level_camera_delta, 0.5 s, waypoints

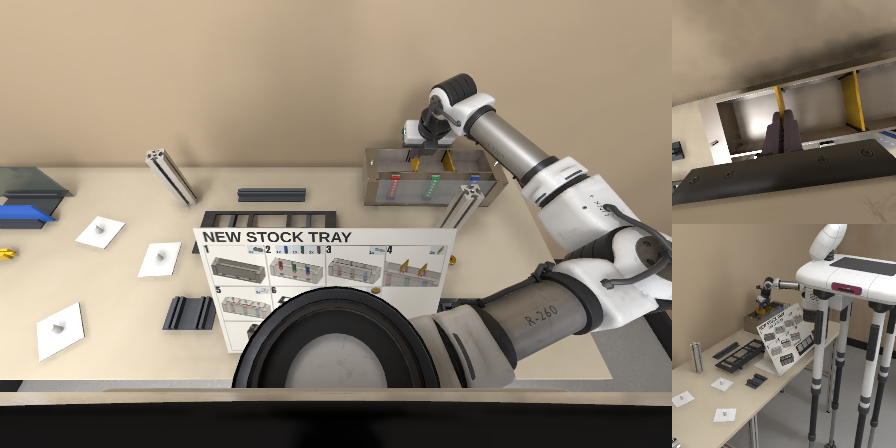R 215 484 536, 0 93 37, 100 1 -1, 3. Base. Head 0 57. Camera 614, 0 84 54, 100 0 0

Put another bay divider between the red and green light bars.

R500516500500500500497
